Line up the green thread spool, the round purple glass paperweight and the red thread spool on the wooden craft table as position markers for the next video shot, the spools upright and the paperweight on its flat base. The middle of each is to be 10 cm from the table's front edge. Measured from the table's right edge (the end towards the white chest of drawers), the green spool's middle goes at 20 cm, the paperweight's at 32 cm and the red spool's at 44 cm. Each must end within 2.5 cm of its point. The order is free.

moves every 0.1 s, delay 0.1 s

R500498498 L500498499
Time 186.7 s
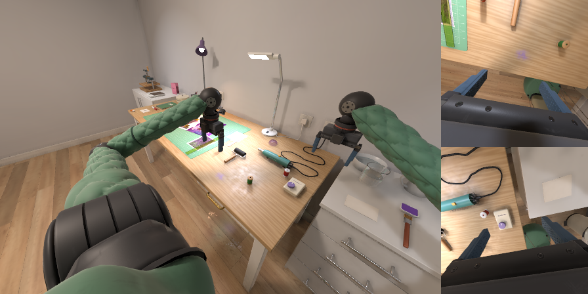C534 R614597369500600499566499425110e651592260 L492599397499600500566501425110e380596373

L505503502500500497500e498493501
L512509507499499494496e495489500
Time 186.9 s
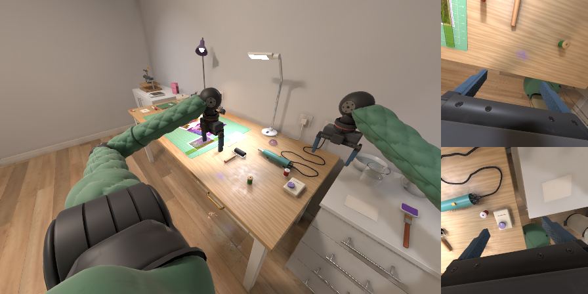C534 R614597369500600499566499425110e651592260 L493599397500600500566500425110e380596373

R499499499 L522517515497498489500e492479500
L531522523497497485497e494476502
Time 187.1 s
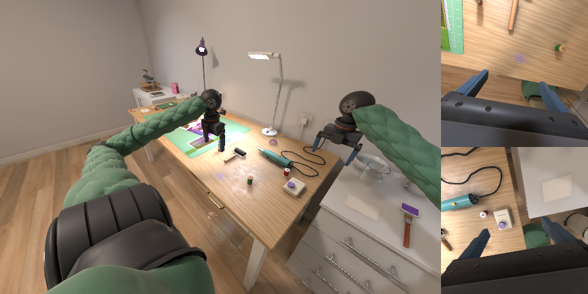C534 R614597369500600499566499425110e651592260 L497603400507600498567494426106e378592373

L538523529497498485500
L542519533497498486497
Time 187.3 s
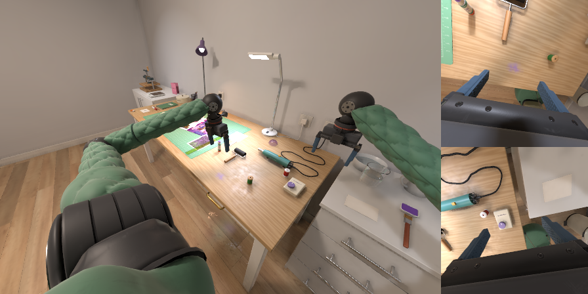C534 R614597369500600499566499425110e651592260 L507609408519598495567483428100e378587374

L536511530498499490500
R500498498 L523504521500499494500
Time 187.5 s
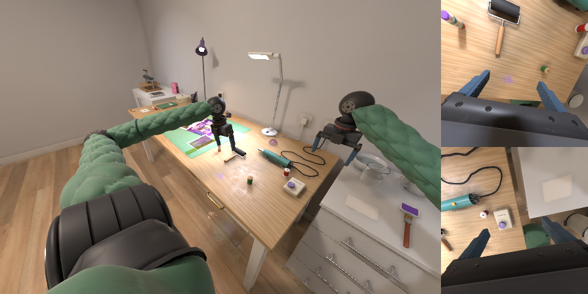C534 R614597369500600499566499425110e651592259 L514612414525597493567478429100e380578377

R500498498 L512498512
L508497510e508424510
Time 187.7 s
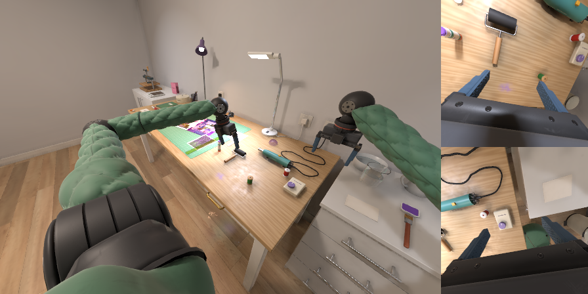C534 R614597368500600499566499425110e651592259 L516612416526596494566477429100e381569379

L509497511
L510497511500500499500
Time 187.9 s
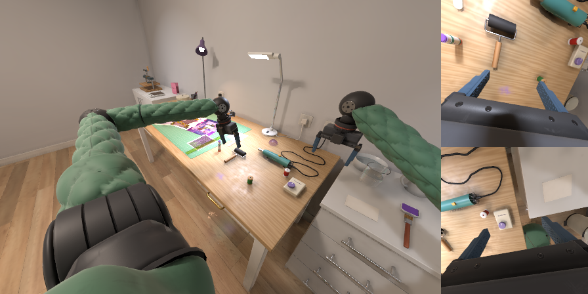C534 R614598369500600499566499425110e651592259 L518612418526596494566477429100e383553381

L511498510500499499496
L515496515500500500500
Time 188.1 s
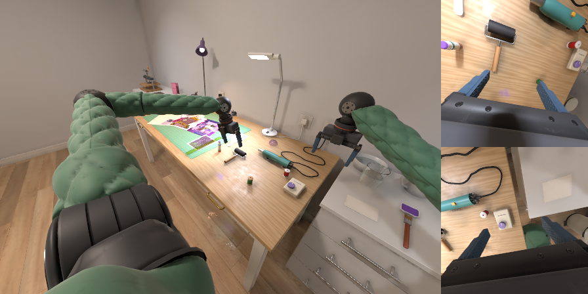C534 R614598369500600499566499425110e651592259 L520612421527596494567477429100e386541383

R499498499 L520494521501500502500
L525491523501501503500
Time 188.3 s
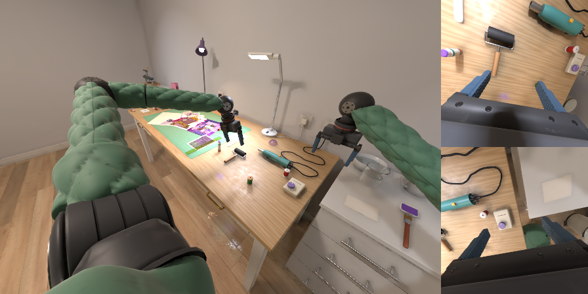C534 R614598369500600499566499425110e651592259 L525612426526596494567478429096e394529385

L529490526501501505497
L534487532502501507495
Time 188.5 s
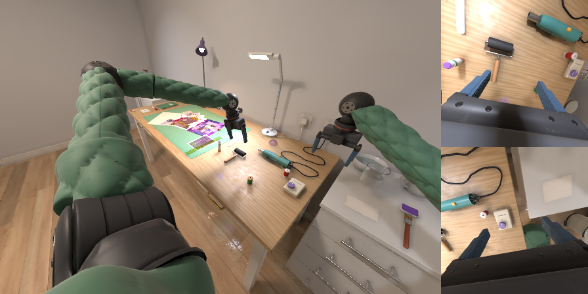C534 R614598369500600499566499425110e651592259 L530610431522597494567480428093e404519388

L539488535502502508500
L540490533502502508500
